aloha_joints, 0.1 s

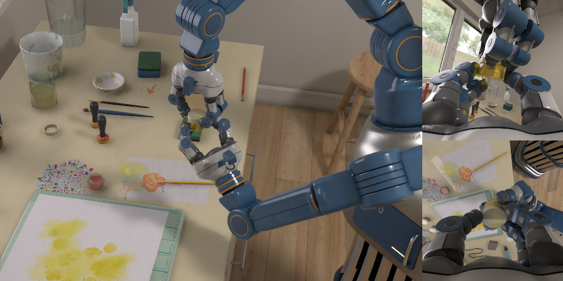R joints 26 24 20 95 -32 62 -110, 473 -319 280, 0 0 -100, -45 89 0, 29, tips 0 -26 116, 14 26 117, -16 25 117. L joints -14 99 21 60 101 83 -60, 468 -312 239, 4 -79 61, -97 11 22, 26, tips 0 26 115, 16 -27 118, -15 -19 115. Torso joints 179. Camera 1175 610 1142, -49 -61 -63, -80 60 5
[-0.239, 1.732, 0.361, 1.055, 1.754, 1.455, -1.053, 0.23, 0.000, 0.026, 0.115, 0.016, -0.027, 0.118, -0.015, -0.019, 0.115, 0.461, 0.422, 0.346, 1.666, -0.554, 1.087, -1.922, 0.25, 0.000, -0.026, 0.116, 0.014, 0.026, 0.117, -0.016, 0.025, 0.117, 0.179]

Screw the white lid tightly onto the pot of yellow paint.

[-0.238, 1.732, 0.361, 1.054, 1.754, 1.456, -1.052, 0.10, 0.000, 0.019, 0.113, 0.014, -0.018, 0.114, -0.015, -0.019, 0.114, 0.461, 0.421, 0.346, 1.666, -0.554, 1.089, -1.923, 0.12, 0.000, -0.017, 0.113, 0.012, 0.019, 0.114, -0.013, 0.018, 0.114, 0.179]
